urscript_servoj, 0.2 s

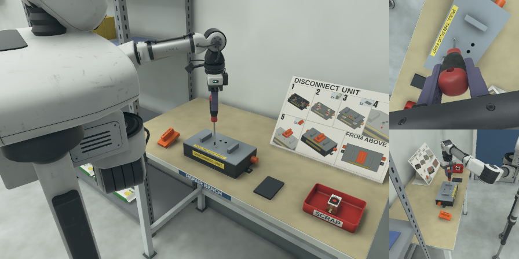R joints -81 111 77 104 -114 -97 6, 657 194 241, 0 0 -100, 54 84 0, 31. Torso joints 638. Base. Camera 100 -541 649, 47 74 -48, 83 -55 -3
servoj([-1.4215, 1.9438, 1.3422, 1.8132, -1.9912, -1.6853, 0.1073])
rq_move(183)
set_torso([0.638])
set_base([0.000, 0.000, 0.0000])

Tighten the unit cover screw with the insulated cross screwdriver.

servoj([-1.4266, 1.9581, 1.3462, 1.8161, -2.0032, -1.6739, -0.4260])
rq_move(205)
set_torso([0.637])
